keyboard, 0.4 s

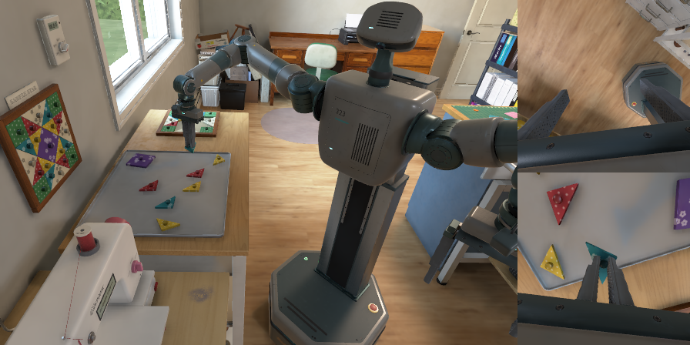R -268 673 1200, 0 100 1, -90 0 44, 14. L 396 476 331, 0 100 0, -70 0 71, 128. Base. Camera 1594, 3 56 83, 100 -5 0

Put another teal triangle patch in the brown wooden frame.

R> a37 w88 e14 x7
